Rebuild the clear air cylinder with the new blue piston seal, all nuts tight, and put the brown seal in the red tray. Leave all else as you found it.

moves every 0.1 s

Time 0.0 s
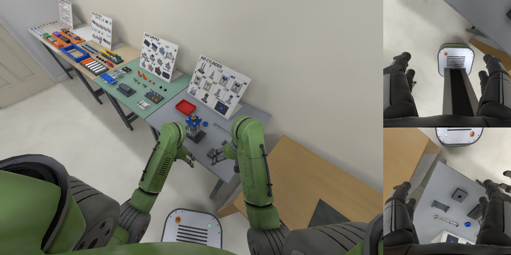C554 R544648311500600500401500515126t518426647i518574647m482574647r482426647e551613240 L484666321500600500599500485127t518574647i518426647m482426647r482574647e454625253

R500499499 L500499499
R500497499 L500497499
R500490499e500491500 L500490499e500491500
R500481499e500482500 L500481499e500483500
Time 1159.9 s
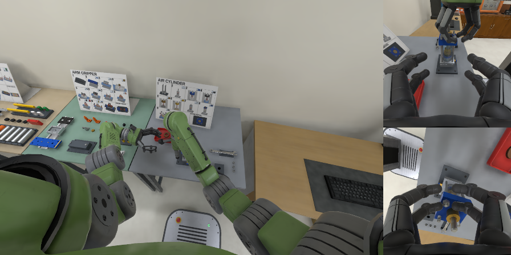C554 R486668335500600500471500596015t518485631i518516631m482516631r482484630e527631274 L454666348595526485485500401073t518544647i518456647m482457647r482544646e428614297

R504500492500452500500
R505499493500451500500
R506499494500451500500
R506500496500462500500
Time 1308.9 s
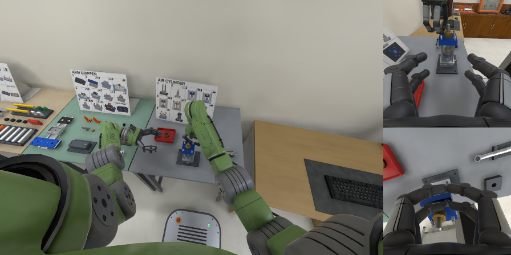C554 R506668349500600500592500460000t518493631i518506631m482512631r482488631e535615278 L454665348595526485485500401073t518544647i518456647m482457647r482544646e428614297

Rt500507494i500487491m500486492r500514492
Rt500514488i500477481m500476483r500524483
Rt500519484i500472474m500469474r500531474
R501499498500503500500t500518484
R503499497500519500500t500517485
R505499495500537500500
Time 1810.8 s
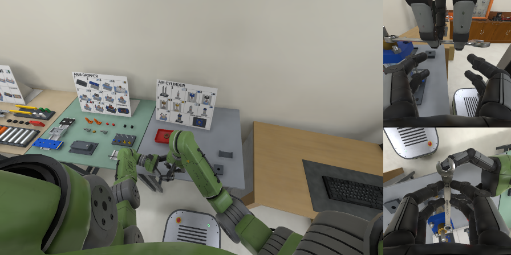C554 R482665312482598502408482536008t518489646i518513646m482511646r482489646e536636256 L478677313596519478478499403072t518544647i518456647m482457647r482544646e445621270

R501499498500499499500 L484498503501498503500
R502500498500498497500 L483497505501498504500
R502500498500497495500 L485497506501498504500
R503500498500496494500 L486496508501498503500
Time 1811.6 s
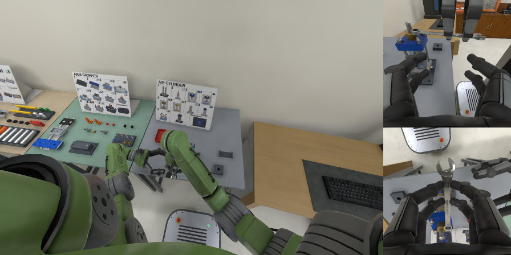C554 R484665311496600501404496526008t518489646i518513646m482511646r482489646e534631257 L465674321595527485485500401072t518544647i518456647m482457647r482544646e441617273

R505500498500494495500 L488494511500497502500
R506500498500493497500 L489495512500498502500
R507499498500493498500 L490496512501498502500
R508499499500492499500 L492496514e494502509
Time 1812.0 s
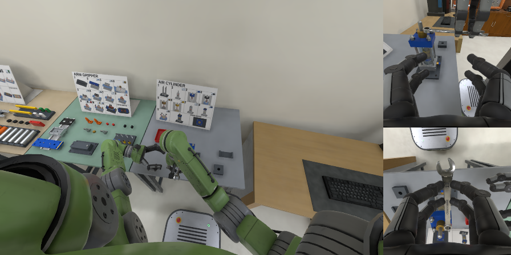C554 R486665311500600500401500517008t518489646i518513646m482511646r482489646e534629257 L461672326595529488487500401072t518544647i518456647m482457647r482544646e438616277

R508500499500492500500 L493496515e493502512
R508499499500492500500 L495496516500500500500e492501515
R508499498500492500500 L495497516e492502515
R508499499500492500500e502498499 L495497516500501499500e493504515
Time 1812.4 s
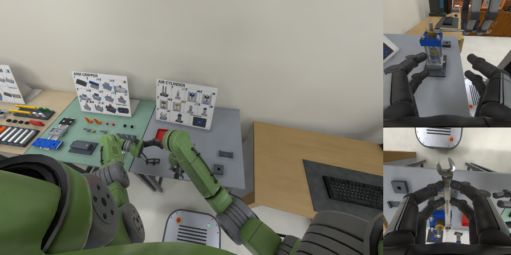C554 R489664311500600500400500505008t518489646i518513646m482511646r482489646e536628255 L458670334595529488487500401072t518544647i518456647m482457647r482544646e435616282

R508499499500492500500e507486494 L496497516e495505509
R508499499500491500500e507485493 L496497516e492500517
R507499498501491500500 L496497516500500500500e491496519
R508501498501492500500 L495498516500501500500e491498519
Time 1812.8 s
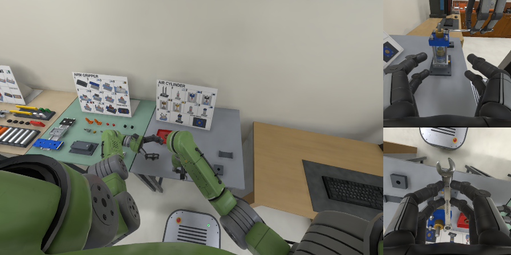C554 R492665311500600500400500492008t518489646i518513646m482511646r482489646e538626253 L456671341595527486486499401072t518544647i518456647m482457647r482544646e431617290

R508499498500492500500 L495497517
R508499499500492500500 L496497515500500500500
R508499499500492500500 L497498512500500499500
R508501499500492500500 L498498508
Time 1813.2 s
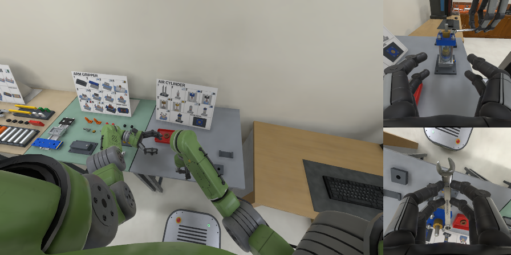C554 R495664311500600500402500481008t518489646i518513646m482511646r482489646e540625252 L454669347595526485485500401072t518544647i518456647m482457647r482544646e428615296

R508502500500492500500 L499498505
R507502500500493500500
R506501500500494500500
R505501500500495500500
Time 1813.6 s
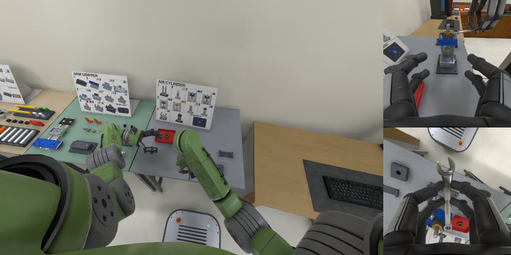C554 R497665311500600500404500471008t518489646i518513646m482511646r482489646e541625251 L454669348595526485485500401072t518544647i518456647m482457647r482544646e427615298

hold
R502500499
hold
Rt500534477m500453462
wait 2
R500500499
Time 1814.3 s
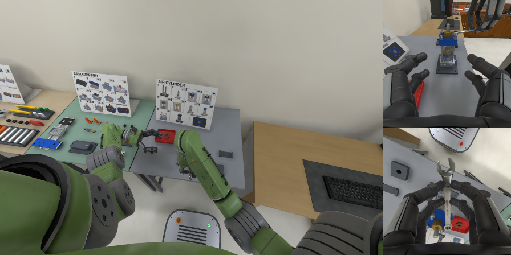C554 R498666311500600500405500470008t518489646i518513646m482511646r482489646e541625251 L454669348595526485485500401072t518544647i518456647m482457647r482544646e427615298

R500502500501499500500
R500503500
R500503499
R500502499
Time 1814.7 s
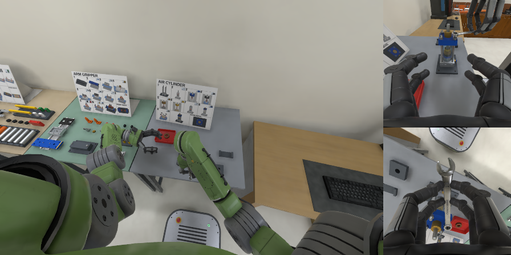C554 R498667311500600500405500469008t518489646i518513646m482511646r482489646e541626251 L454669348595526485485500401072t518544647i518456647m482457647r482544646e428615298

R500502499
R501502499
hold
R501500499
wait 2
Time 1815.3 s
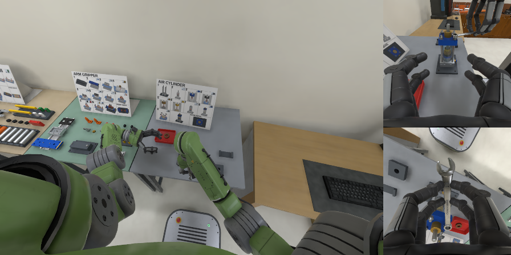C554 R497668312500600500405500469008t518489646i518513646m482511646r482489646e541626251 L454669348595526485485500401072t518544647i518456647m482457647r482544646e427615298

R501500498
hold
R501501498
R501501499
hold
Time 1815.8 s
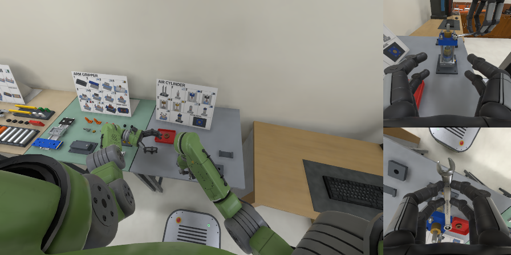C554 R498669311500600500405500469008t518489646i518513646m482511646r482489646e541627251 L454669348595526485485500401072t518544647i518456647m482457647r482544646e427615298

R501500499
R501501499
hold
R501501499
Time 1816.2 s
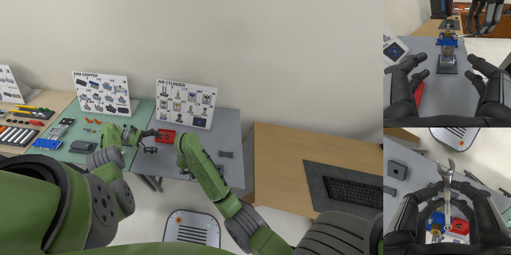C554 R498669311500600500405500469008t518489646i518513646m482511646r482489646e541627251 L454669348595526485485500401072t518544647i518456647m482457647r482544646e428615298

hold
R501501499
hold
hold
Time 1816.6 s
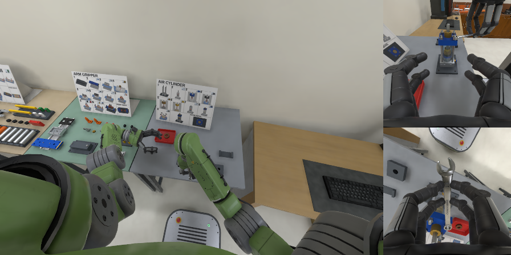C554 R498670312500600500405500469008t518489646i518513646m482511646r482489646e541627251 L454669348595526485485500401072t518544647i518456647m482457647r482544646e427615298

hold
R498500498500503500500
R496500497500505500500
R495499497500506500500
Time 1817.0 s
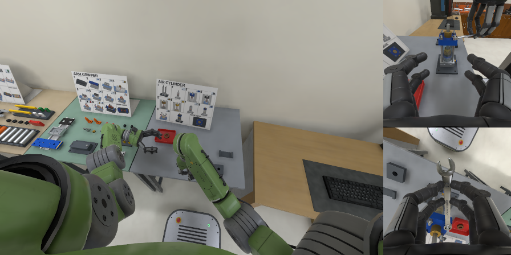C554 R496670311500600500404500474008t518489646i518513646m482511646r482489646e541627251 L454669348595526485485500401072t518544647i518456647m482457647r482544646e427615298

R496499497500506500500t500533478i500451461
R496499497500507501500
R495499497500507501500
R494499497500506500500
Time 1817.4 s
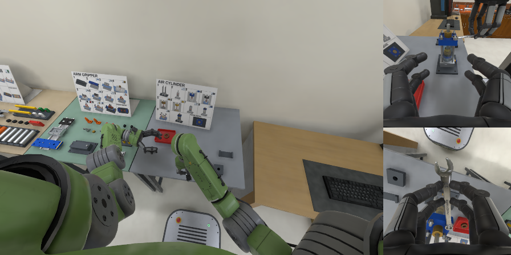C554 R495670311500600500402500483008t518487646i518511646m482511646r482489646e540628251 L454669348595526485485500401072t518544647i518456647m482457647r482544646e427615298

R492499497500506500500t500535477i500454463e497497502
R491499497500507501500
R491499497500507501500
hold
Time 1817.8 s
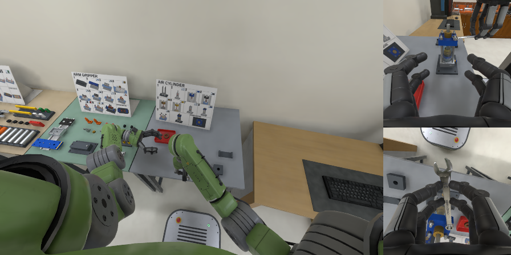C554 R492670310500600500400500491008t518486646i518510646m482511646r482489646e539628252 L453669348595526485485500401072t518544647i518456647m482457647r482544646e427615298

hold
hold
hold
R494499498500504500500e497506503
R491499498500506500500e495505504 Le500503500
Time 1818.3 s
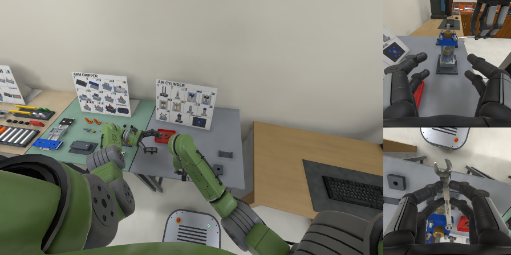C554 R492670310500600500400500493008t518486646i518510646m482511646r482489646e538628252 L453669348595526485485500401072t518544647i518456647m482457647r482544646e427615298

R490499498500508501500t501537477i500455465m500454463
R490499498500508501500
R490499498500508501500
R490499498500508501500
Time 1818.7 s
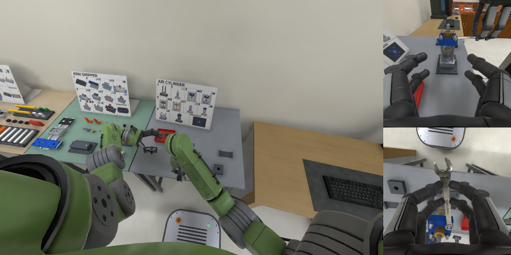C554 R489669310500600500400500503008t518486646i518510646m482511646r482489646e537628253 L454668348595526485485500401072t518544647i518456647m482457647r482544646e427615298

R490499499500508501500
R490499499500507500500
R492499499500505500500
hold
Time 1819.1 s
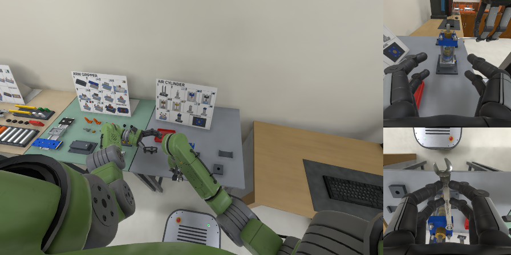C554 R487669311501600500401501512008t518486647i518510646m482511646r482488646e535628255 L453668348595526485485500401072t518544647i518456647m482457647r482544646e427615298

hold
hold
R493499499500504501500
R491499500500507501500
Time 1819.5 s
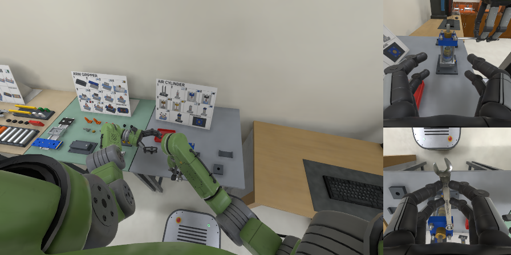C554 R486669311500600500401500515008t518486647i518510646m482511646r482488646e535628255 L453668348595526485485500401072t518544647i518456647m482457647r482544646e427615298

R489499500501508501500
R489499500501508501500
R489499501500508500500
R490499501500507500500
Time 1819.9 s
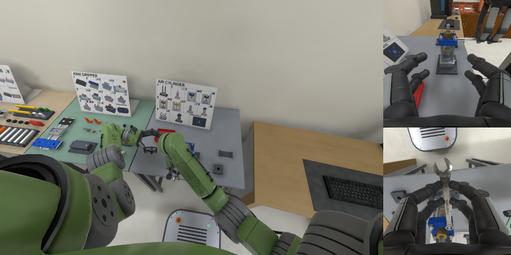C554 R484669311501600500403501525008t518486647i518510646m482511646r482488646e533629256 L453668348595526485485500401072t518544647i518456647m482457647r482544646e427615298

R492499501500505501500
hold
hold
hold
R494499500501503500500
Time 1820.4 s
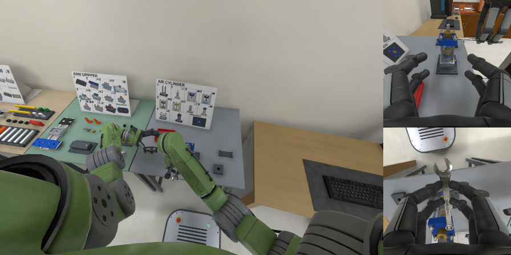C554 R483669312500600500404500528008t518486647i518510646m482511646r482488646e532629257 L453668348595526485485500401072t518544647i518456647m482457647r482544646e427615298

R492499501501505500500t500537476i500456466
R491499501500506501500
R491499501500506501500
Rt501539475i500456464m500455464r500546464
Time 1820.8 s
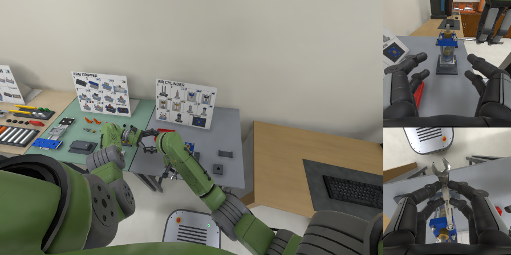C554 R482669312501600500406501534008t518484647i518508645m482510646r482488646e531629258 L453668348595527485485500401072t518544647i518456647m482457647r482544646e426615298

R492499501
hold
hold
R495499500501499501500
R497499499501496501500
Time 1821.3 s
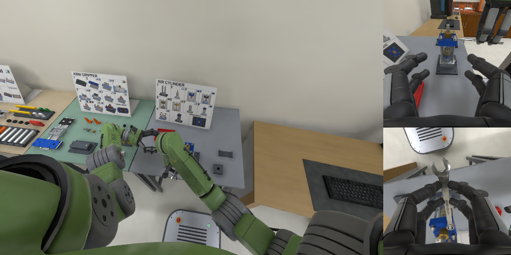C554 R482669312501600500405501532008t518484647i518508645m482510646r482488646e531629258 L453668348595527485485500401072t518544647i518456647m482457647r482544646e426615298

R499499499500494501500
R501499498500493501500
R503499498500493501500
R504499497501494501500
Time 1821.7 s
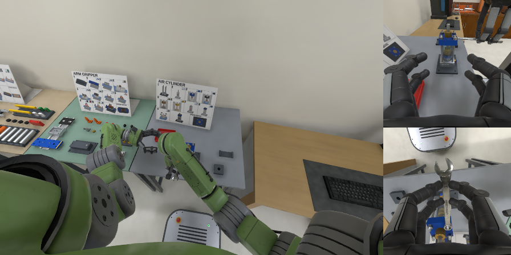C554 R484669311500600500403500523008t519487646i518510646m482510645r482488646e533629256 L454668348595526485485500401072t518544647i518456647m482457647r482544646e427615298

R503499498501496501500t500537476
R502499498
R501499498500499500500
hold
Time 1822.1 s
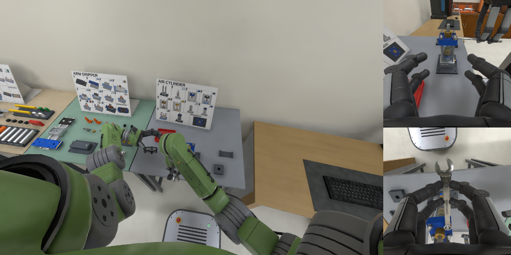C554 R485669311500600500402500521008t519487646i518511646m482510645r482488646e534629255 L454668348595526485485500401072t518544647i518456647m482457647r482544646e428615298

hold
hold
R501498499
R501497499
R501497499
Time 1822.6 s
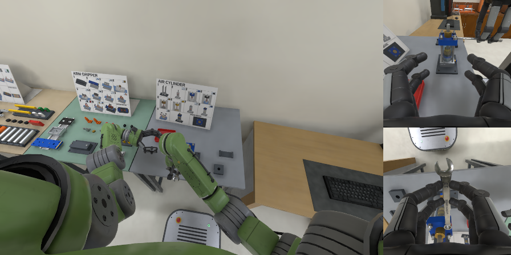C554 R485669311500600500402500521008t519487646i518510646m482510646r482488646e534629256 L454668348595526485485500401072t518544647i518456647m482457647r482544646e428615298

hold
hold
R502498498500498500500t500536477i500454462m500455464r500547463
R503498498500497500500
R504499498501496500500
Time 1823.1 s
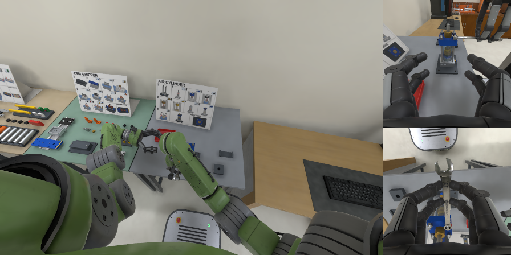C554 R485668311500600500402500519008t518487646i518510646m482510645r482488646e535628256 L454668348595526485485500401072t518544647i518456647m482457647r482544646e428615298

R504500498501496500500
hold
hold
hold
R501498499
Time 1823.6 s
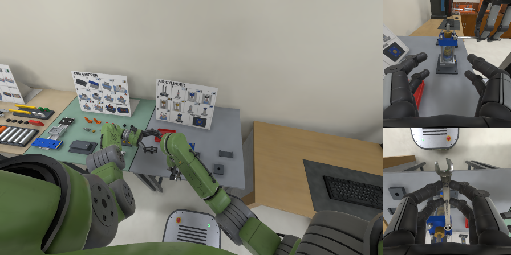C554 R486669311500600500401500516008t518487646i518510646m482510645r482488646e535628255 L454668348595526485485500401072t518544647i518456647m482457647r482544646e428615298

R501496498
R500495498
R500494499
R501493499
